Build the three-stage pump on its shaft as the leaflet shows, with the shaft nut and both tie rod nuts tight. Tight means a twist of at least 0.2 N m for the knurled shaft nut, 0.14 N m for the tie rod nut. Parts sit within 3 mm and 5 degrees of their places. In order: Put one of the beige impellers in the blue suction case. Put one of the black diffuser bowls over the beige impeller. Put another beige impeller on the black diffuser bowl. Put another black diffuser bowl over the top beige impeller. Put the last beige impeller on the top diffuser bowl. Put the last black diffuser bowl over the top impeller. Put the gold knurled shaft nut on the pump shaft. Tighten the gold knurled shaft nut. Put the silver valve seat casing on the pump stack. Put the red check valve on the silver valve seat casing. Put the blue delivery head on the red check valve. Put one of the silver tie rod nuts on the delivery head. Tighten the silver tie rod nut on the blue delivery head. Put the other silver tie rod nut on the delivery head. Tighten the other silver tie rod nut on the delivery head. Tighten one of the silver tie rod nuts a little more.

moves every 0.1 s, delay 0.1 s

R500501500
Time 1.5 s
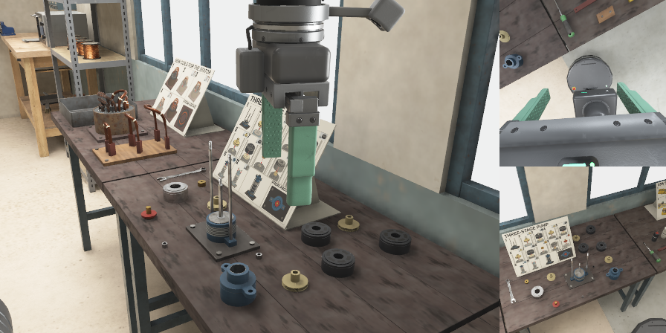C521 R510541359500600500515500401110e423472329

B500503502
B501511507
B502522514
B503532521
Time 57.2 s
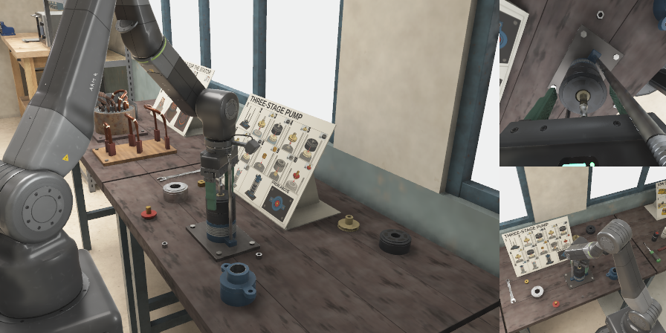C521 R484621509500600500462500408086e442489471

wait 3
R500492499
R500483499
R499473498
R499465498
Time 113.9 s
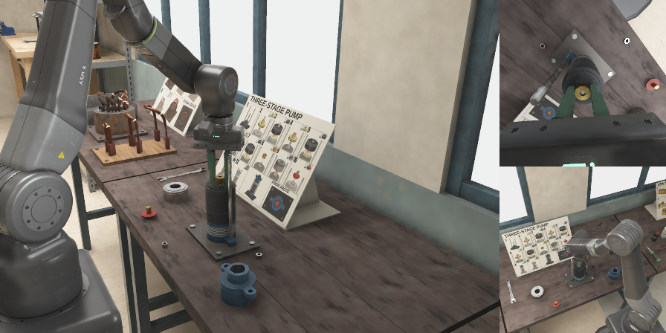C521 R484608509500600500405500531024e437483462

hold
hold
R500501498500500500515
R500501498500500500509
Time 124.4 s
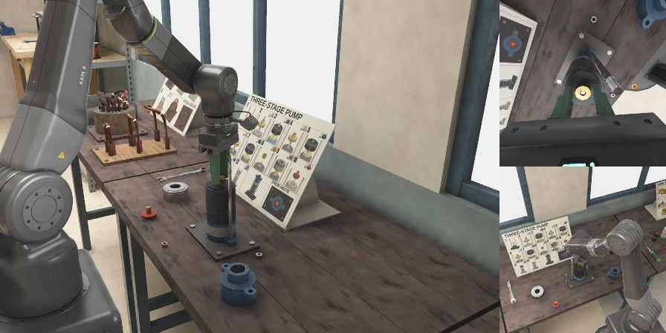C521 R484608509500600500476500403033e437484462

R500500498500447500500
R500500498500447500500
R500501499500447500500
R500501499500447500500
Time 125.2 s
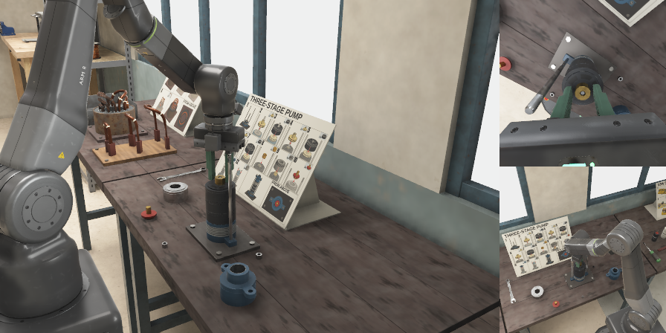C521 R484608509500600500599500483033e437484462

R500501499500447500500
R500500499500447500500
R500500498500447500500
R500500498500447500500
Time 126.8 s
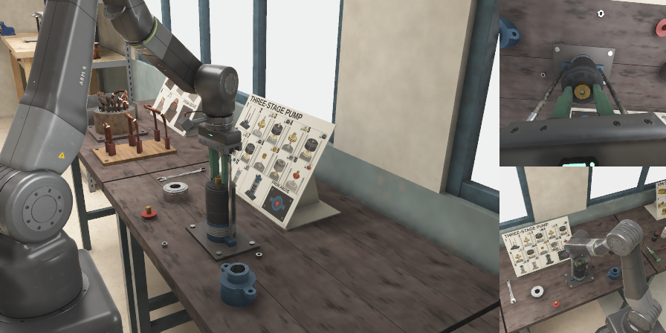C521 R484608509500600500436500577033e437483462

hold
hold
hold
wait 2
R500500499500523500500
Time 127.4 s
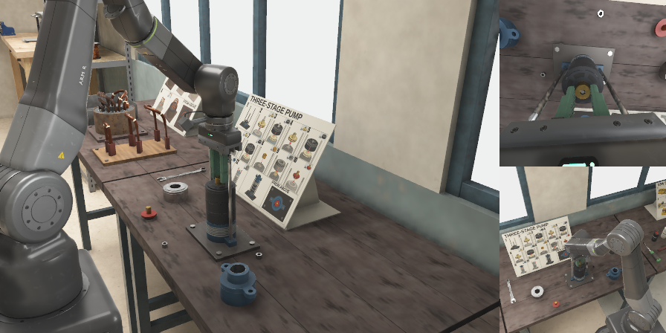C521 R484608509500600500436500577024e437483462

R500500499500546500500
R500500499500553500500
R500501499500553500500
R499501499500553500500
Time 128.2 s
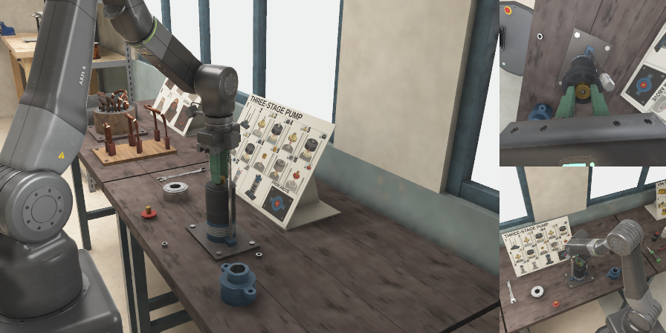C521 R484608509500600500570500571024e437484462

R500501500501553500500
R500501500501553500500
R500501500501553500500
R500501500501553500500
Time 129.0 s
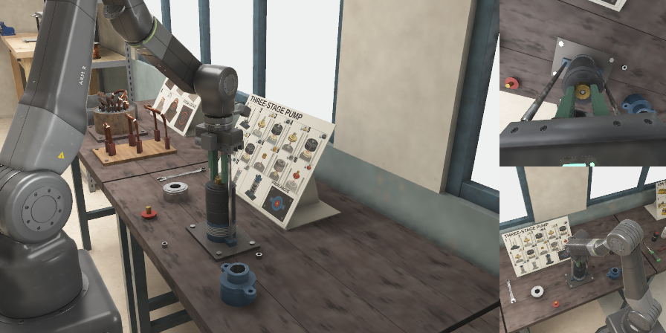C521 R484608509500600500566500424024e437484462

R501501500501554499500
R501501499500554499500
R501501499500553500500
R501501499500553500500
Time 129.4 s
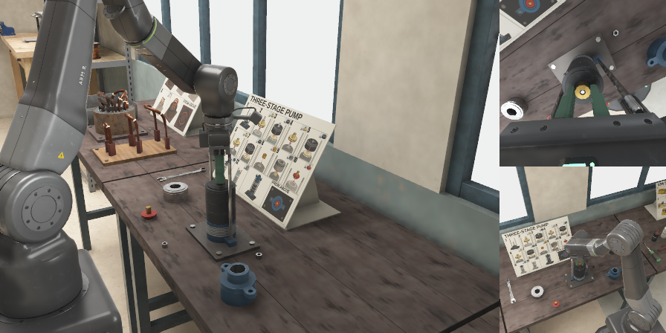C521 R484608509500600500489500401024e437484462

R501501499500553500500
R501501499500553500500
R501501499500554500500
R501501499500554500500
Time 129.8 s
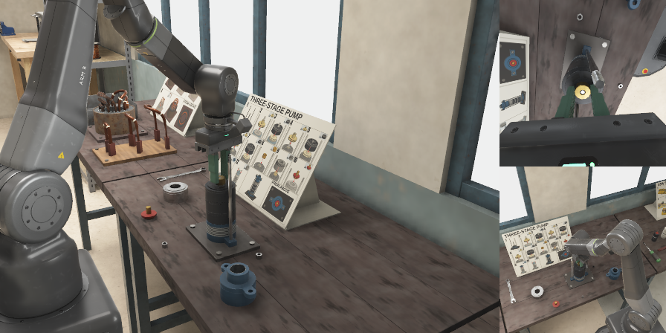C521 R484608509500600500420500440024e437484462

R501501498500553500500
R500501498500553500500
R500501498500550500500
R500501498500531500500
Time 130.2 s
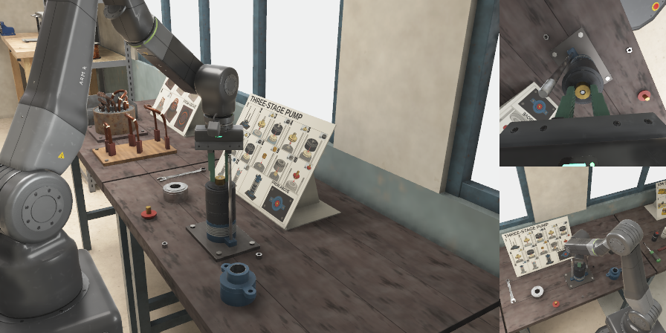C521 R484608509500600500402500517024e437484462

hold
hold
hold
R500500498500500500515
R500500498500500500509
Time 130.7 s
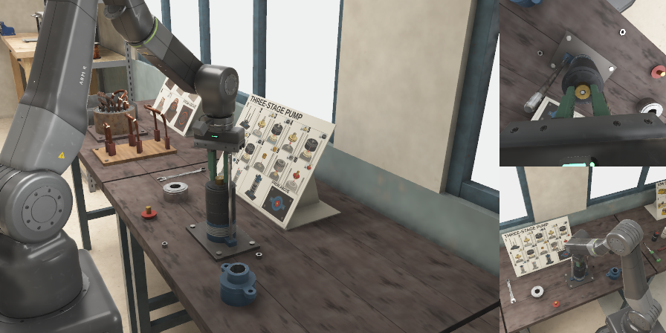C521 R484608509500600500406500535024e437484462

hold
hold
R500501499
hold
hold
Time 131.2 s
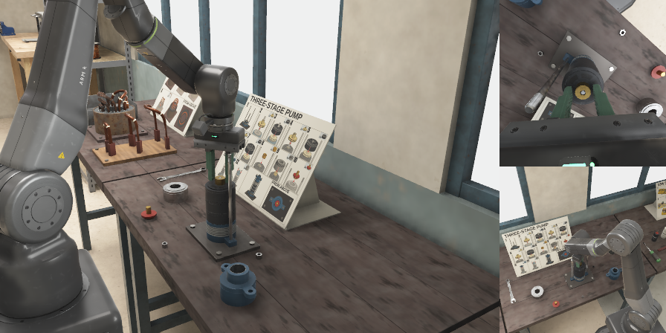C521 R484608509500600500406500535033e437484462

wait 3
R500500499500478500500
R500500499500457500500
R500501498500450500500
R500501498500449500500
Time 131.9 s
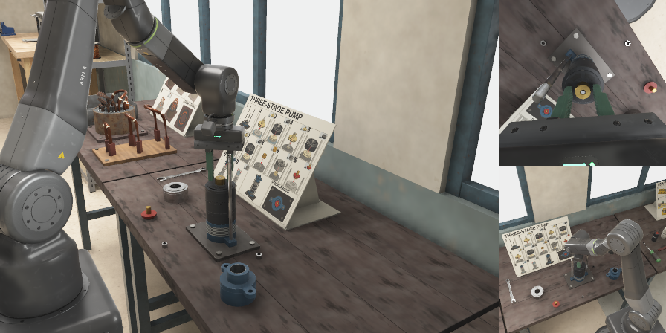C521 R484608509500600500400500493033e437484462

R500500499500449500500
R500500499500449500500
R500500498500449500500
R500500498500449500500
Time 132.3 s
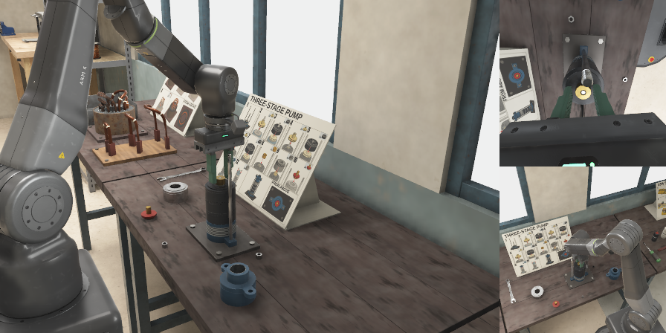C521 R484608509500600500435500424033e437484462

R500500499500449500500
R500501499500449500500
R500501499500449501500
R500500499500450501500
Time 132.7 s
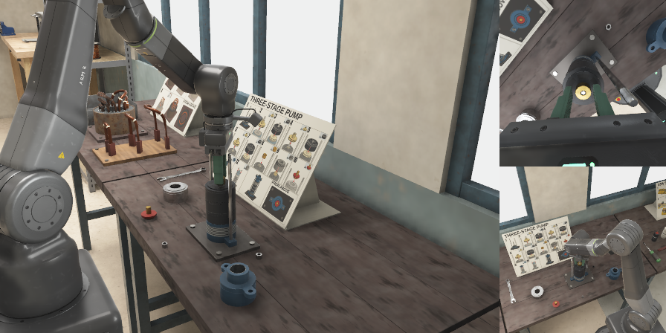C521 R484608509500600500508500400033e437484462

R500500498500450500500
R500500498501449500500
R500500499500449500500
R500500499500449500500
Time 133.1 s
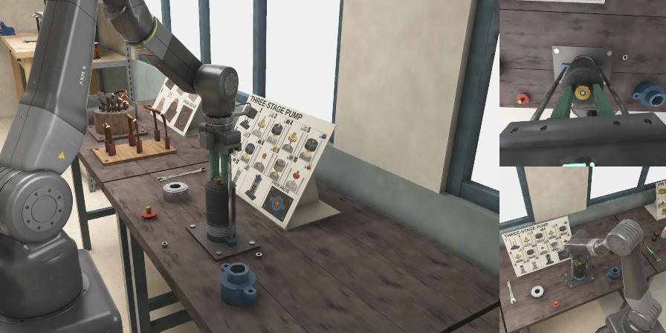C521 R484608509500600500576500435033e437484462

R500501499500449500500
R500501498500449500500
R500501498500449500500
R499500498500449500500
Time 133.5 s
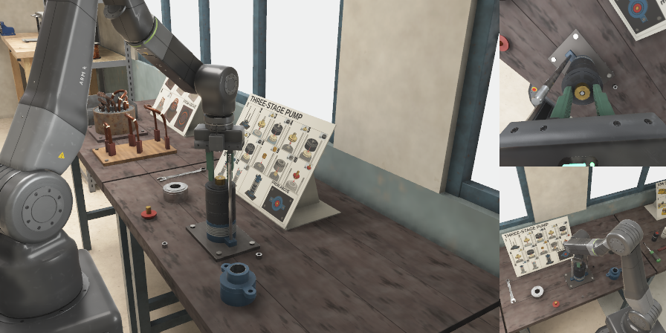C521 R484608509500600500600500507033e437484462

R499500499500449500500
R500500499500449500500
R500501499500449500500
R500501498500453500500
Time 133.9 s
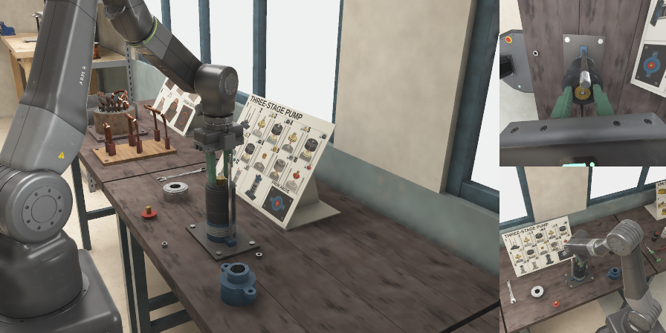C521 R484608509500600500565500576033e437484462

R500500498501471500500
hold
R500500499500499500500
R500501499500500500467
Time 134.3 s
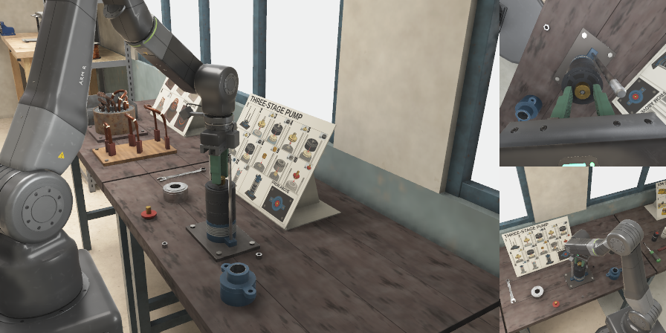C521 R484607509500600500535500594033e437484462

hold
hold
hold
hold
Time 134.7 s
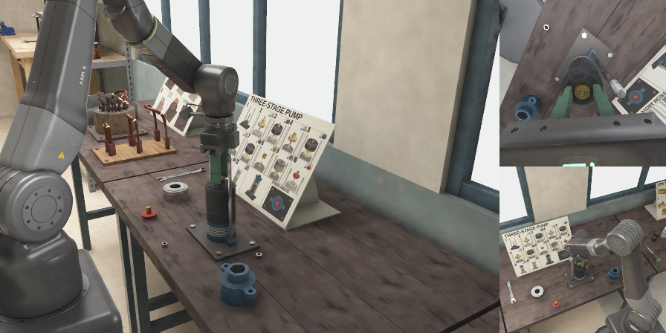C521 R484608509500600500534500594024e437484462

hold
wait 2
R500500499500521500500
R500500499500543500500
R500500499500550500500
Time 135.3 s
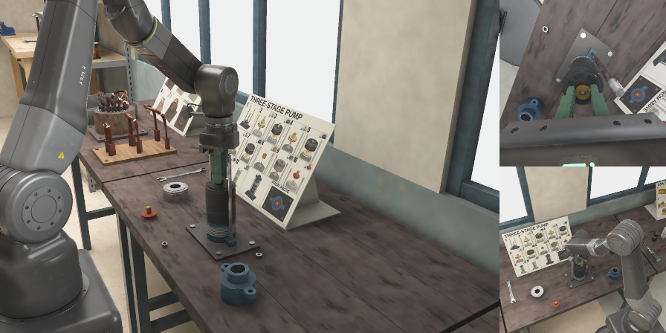C521 R484608509500600500555500584024e437484462

R500501499500550500500
R500501499500550500500
R500501499500550500500
R500501499500550500500
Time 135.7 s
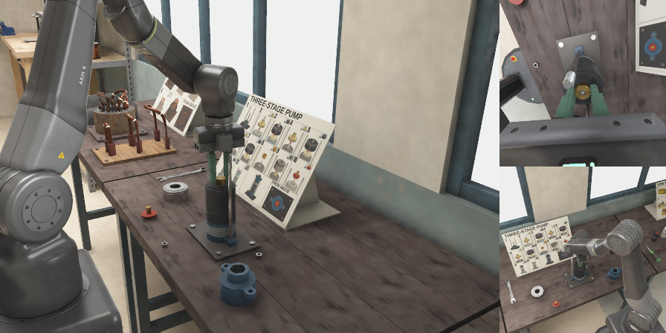C521 R484608509500600500598500522024e437484462

R500501499500550500500
R500501499500550500500
R500501499500546500500
R500501499500528500500
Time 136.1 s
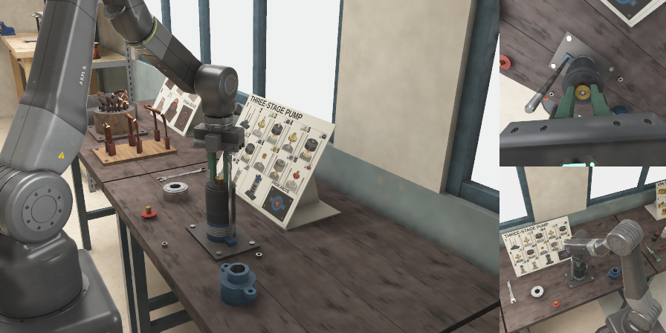C521 R484608509500600500586500449024e437484462

R500501499500510500500
hold
hold
R500501499500510500500
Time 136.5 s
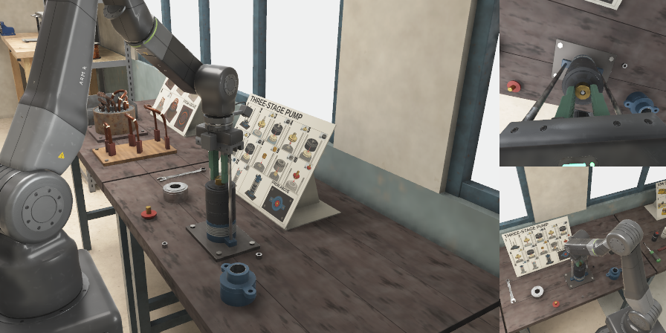C521 R484608509500600500576500435024e437484462

R500501499500519500500
R500501499500522500500
R500501499501522500500
R500501499501514500500
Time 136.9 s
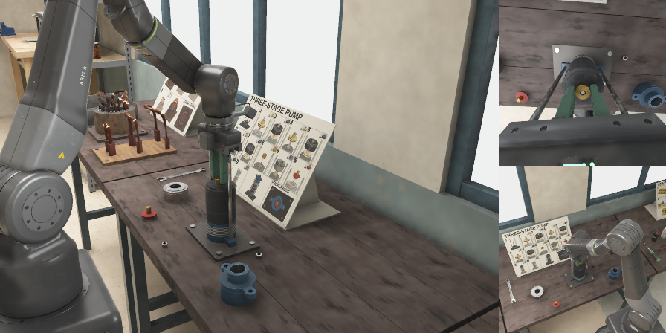C521 R484608509500600500556500417024e437484462

hold
R500501499500501500500
hold
hold
R500501499500510500500
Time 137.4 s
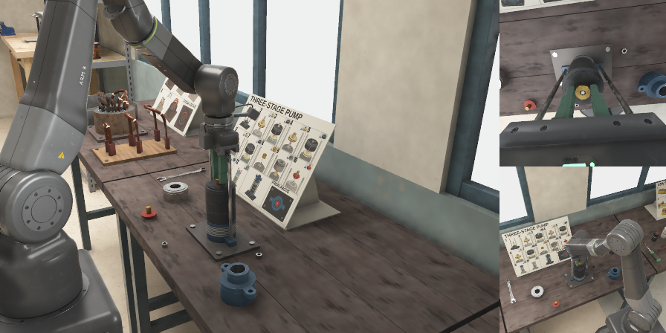C521 R484608509500600500550500413024e437484462

R500501499500519500500
R500501499500522500500
R500501499500522500500
R500501499500514500500
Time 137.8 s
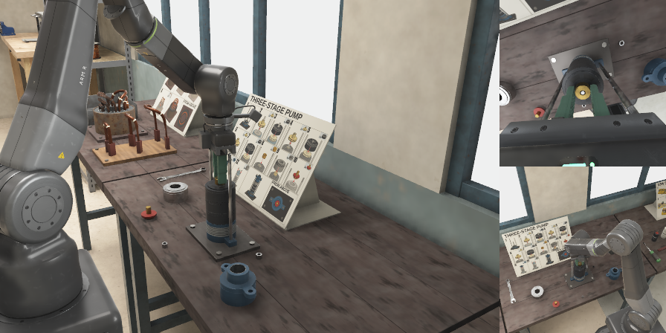C521 R484608509500600500525500403024e437484462

hold
hold
R500501499500510500500
R500501499500520500500
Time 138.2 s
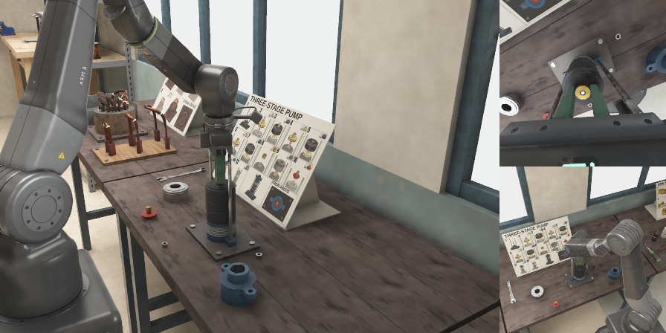C521 R484608509500600500515500401024e437484462

R500500499501523500500
R500500499501522500500
R500500499500514500500
hold
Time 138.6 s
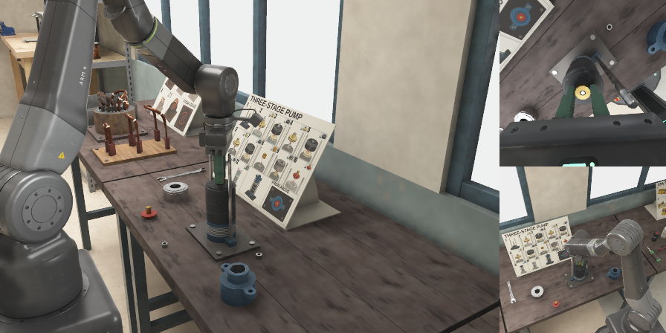C521 R484608509500600500484500401024e437484462

hold
R500500499500510500500
R500500499500520500500
R500500499500523500500
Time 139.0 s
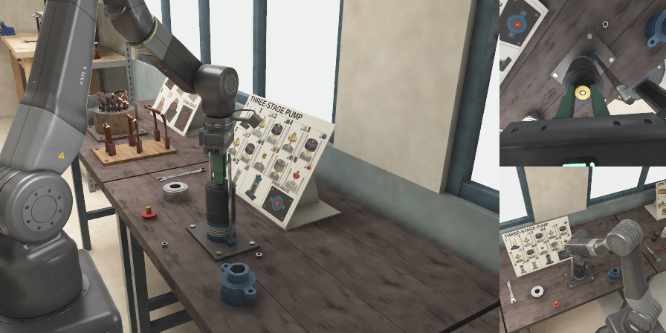C521 R484608509500600500473500404024e437484462

R500500499501522500500
R500500499501514500500
hold
R500500499500502500500
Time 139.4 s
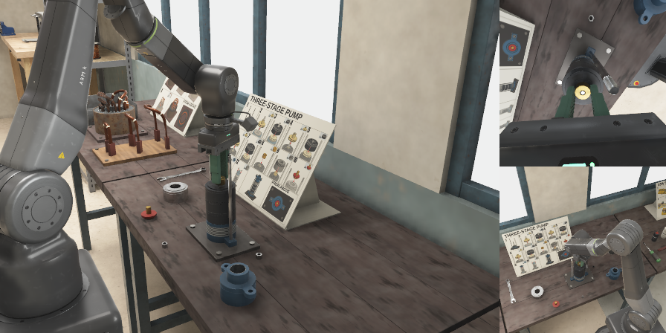C521 R484608509500600500451500413024e437484462

hold
hold
R500500499500510500500
R500500499500520500500
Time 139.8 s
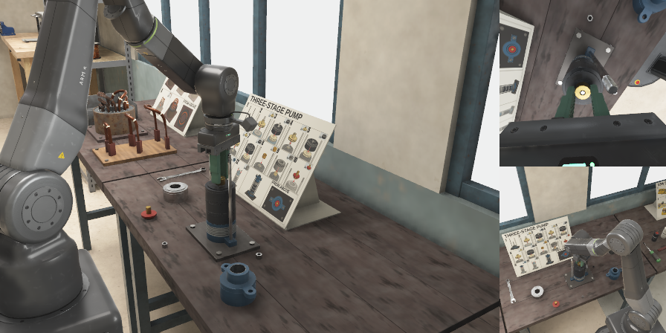C521 R484608509500600500448500414024e437484462

R500500499500523500500
R500500499500522500500
R500500499500514500500
R500500499500506500500
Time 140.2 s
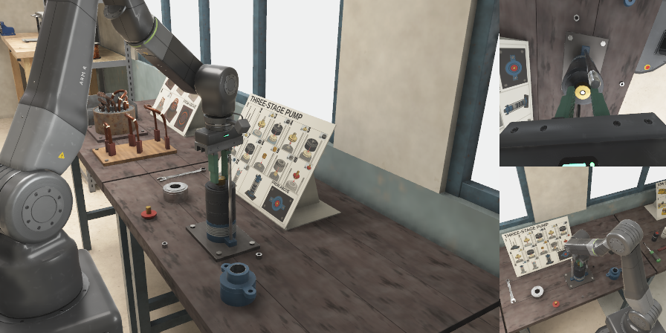C521 R484608509500600500425499434024e437484462

hold
hold
R501500499501510500500
R500500499501519499500
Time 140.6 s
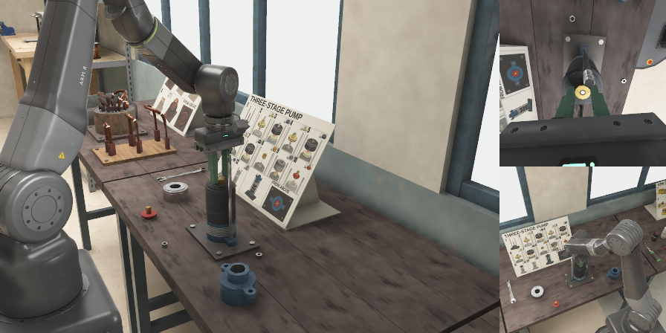C521 R484608509500600500422499437025e437484462

R500500499500522499500
R500500499500521500500
R500500499500513500500
R501500498500505500500
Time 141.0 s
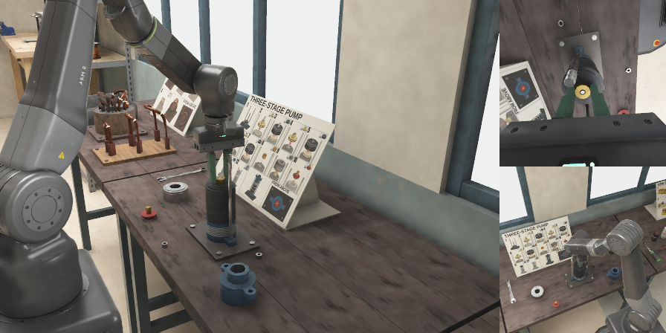C521 R484608509500600500407500463025e437484462

hold
hold
R500501499500504500500
R500501499500507500500
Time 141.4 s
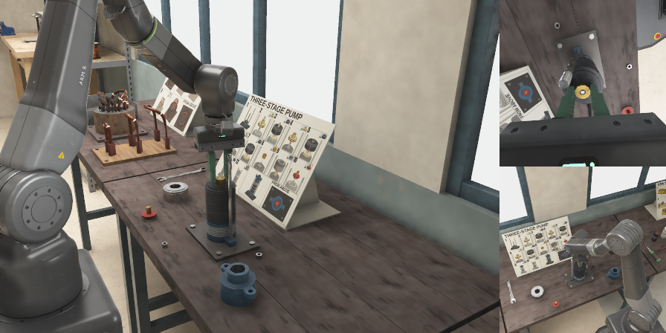C521 R484608509500600500406500466024e437484462

R500501499500508500500
R500501498500509500500
R500501498500510500500
R500501498500510500500
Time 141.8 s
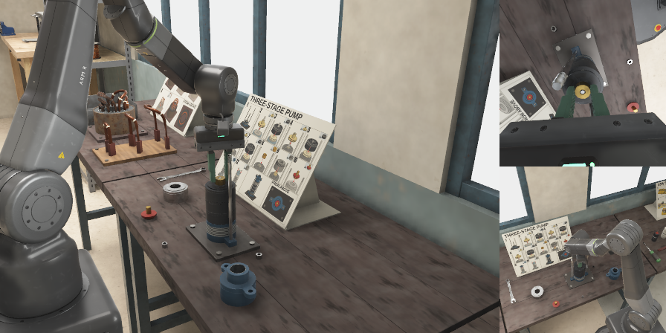C521 R484608509500600500403500478024e437484462

hold
hold
R500501499501502500515
R500501499501501500510
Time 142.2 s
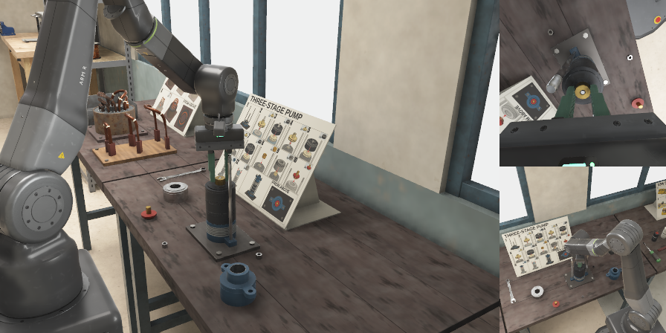C521 R484608509500600500401500484024e437484462

R500501499500501500500
hold
hold
hold
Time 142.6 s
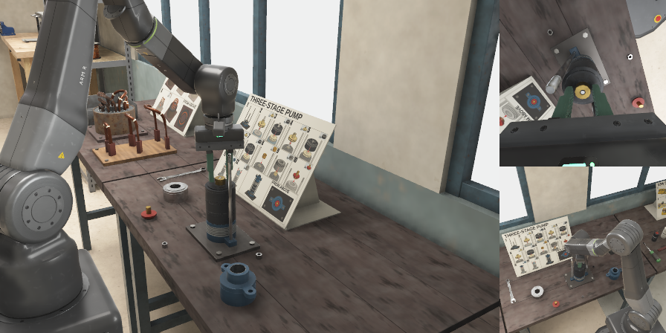C521 R484608509500600500401500485034e437484462

R500500498
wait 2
R500492499
R500482499
R500471498
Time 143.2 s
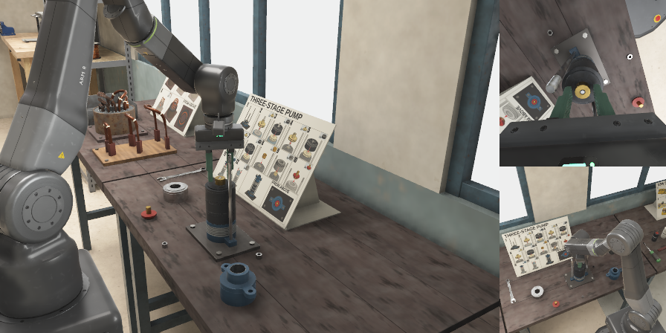C521 R484605509500600500401500485034e436482460

R500463498
R500457499
R497457503
R488472517
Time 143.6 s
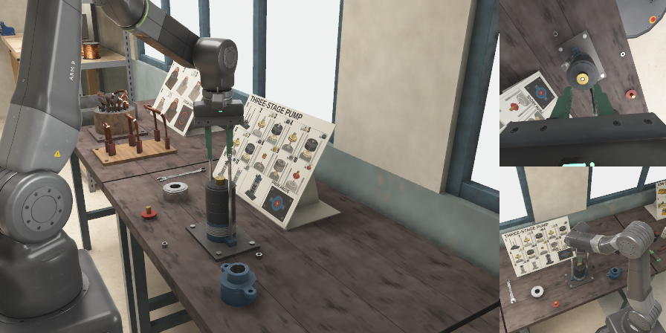C521 R484588509500600500401500485034e429478451

R478491532500499500500
R474504540
R474508540500499500540
R474509539500499501540
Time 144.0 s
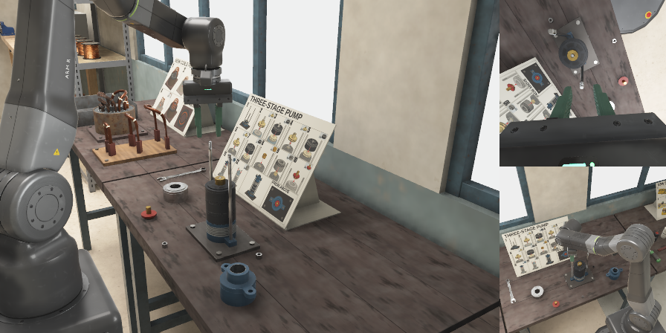C521 R474584524501600500401501484034e427480458

R474509539501499501540
R475510539501499500540
R475512539501499500540
R476517538500499500540
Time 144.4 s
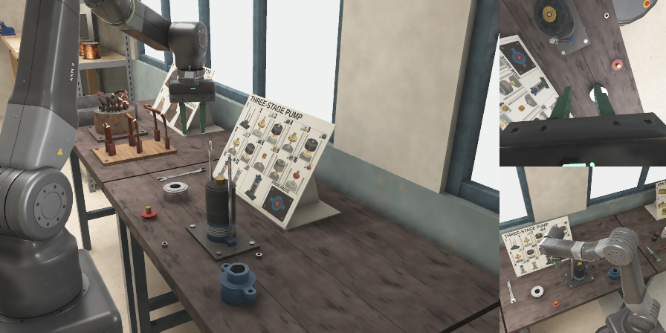C521 R463588542500600500402500482034e425485470

R477523535500499500540
R479529532501500500538
R481533529
R484537526
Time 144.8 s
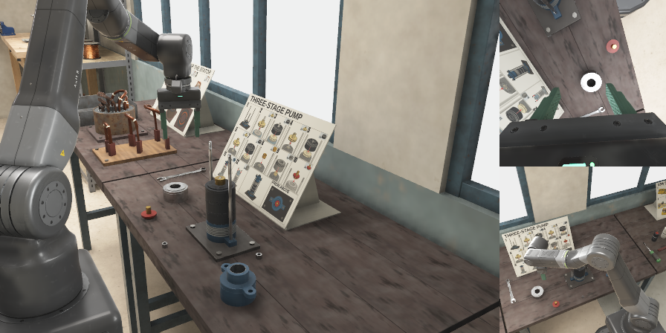C521 R453599558501600499402501482074e422493485

R486539523
R489543518
R491545512
R495541506
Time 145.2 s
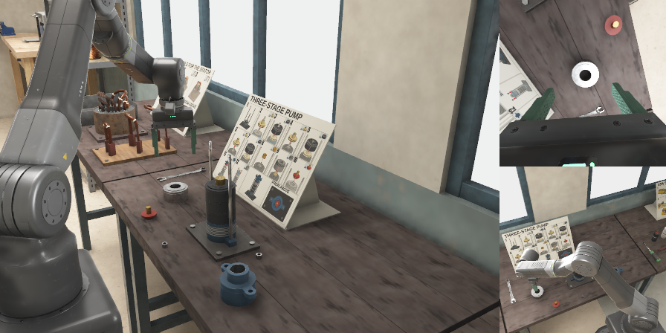C521 R447618568501600499402500482094e421504498

R499534501
R500525498
R500518498
R500509498
